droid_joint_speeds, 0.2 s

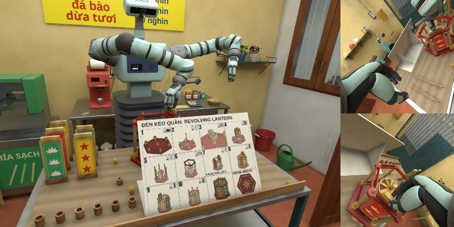R joints 103 8 -96 75 -138 127 -75, 437 36 232, 1 -2 -100, 41 -91 3, 7, tips 13 29 105, 18 48 105, 4 49 105. L joints 36 103 -29 114 124 -62 13, 410 367 350, 0 0 -100, -87 50 0, 29, tips 12 -19 104, 17 -60 106, 3 -60 105. Torso joints 454. Base. Camera 1237 -321 510, -87 38 -33, 39 92 3

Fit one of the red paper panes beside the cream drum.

[-0.04, 0.04, 0.04, 0.07, -0.02, -0.06, 0.06, 1.00, 0.000, 0.000, 0.000, 0.000, 0.000, 0.000, 0.000, 0.000, 0.000, 0.00, 0.00, 0.00, 0.00, 0.00, 0.00, 0.00, 0.64, 0.000, 0.000, 0.000, 0.000, 0.000, 0.000, 0.000, 0.000, 0.000, 0.000, 0.000, 0.000, 0.00]
